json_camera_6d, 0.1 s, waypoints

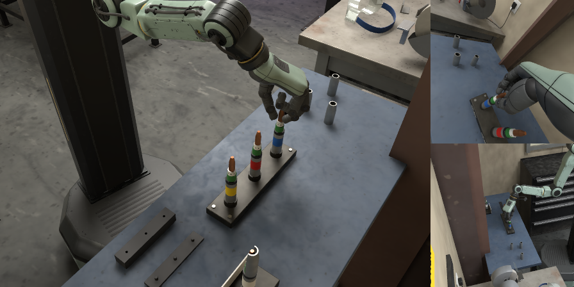R 147 -68 943, 0 72 69, 100 3 -3, 8, tips 20 43 148, 31 70 149, 8 70 148, -13 51 68. Base. Camera 767, 0 -71 -70
{"arm": {"position": [0.147, -0.068, 0.943], "rotation": [0.042, -0.691, 0.722, 0.999, 0.029, -0.031], "gripper": 0.008, "thumb": [0.020, 0.043, 0.148], "index": [0.031, 0.070, 0.149], "middle": [0.008, 0.070, 0.148], "ring": [-0.013, 0.051, 0.068]}, "base": [0.000, 0.000, 0.000]}

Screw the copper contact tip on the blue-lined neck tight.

{"arm": {"position": [0.147, -0.066, 0.943], "rotation": [-0.556, -0.584, 0.592, 0.831, -0.387, 0.398], "gripper": 0.008, "thumb": [0.019, 0.043, 0.148], "index": [0.031, 0.068, 0.149], "middle": [0.008, 0.070, 0.148], "ring": [-0.013, 0.051, 0.068]}, "base": [0.000, 0.000, -0.001]}
